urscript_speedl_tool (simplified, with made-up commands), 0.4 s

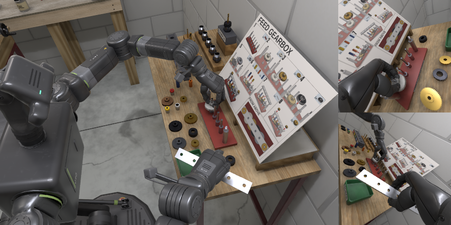R 54 644 352, 20 93 31, 51 -37 77, 26, tips 15 25 124, 24 66 126, 6 67 125, -10 43 56, -22 42 51. L 93 710 672, 0 100 0, -89 0 45, 10, tips 14 -32 124, 24 -56 125, 6 -57 125, -10 -43 56, -22 -42 51. Base. Camera 782, -8 74 66, 99 10 0

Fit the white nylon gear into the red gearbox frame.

right: speedl(in_tool([0.000, 0.000, 0.000, 0.00, 0.00, 0.00]), a=5)
right: rq_move(225)
right: set_thumb([0.000, 0.000, 0.000])
right: set_index([0.000, 0.000, 0.000])
right: set_middle([0.000, 0.000, 0.000])
right: set_ring([0.000, 0.000, 0.000])
right: set_little([0.000, 0.000, 0.000])
left: speedl(in_tool([0.001, -0.003, 0.024, 0.00, 0.00, 0.00]), a=5)
left: rq_move(255)
left: set_thumb([0.000, 0.000, 0.000])
left: set_index([0.000, 0.000, 0.000])
left: set_middle([0.000, 0.000, 0.000])
left: set_ring([0.000, 0.000, 0.000])
left: set_little([0.000, 0.000, 0.000])
set_base([0.000, 0.000, 0.000])
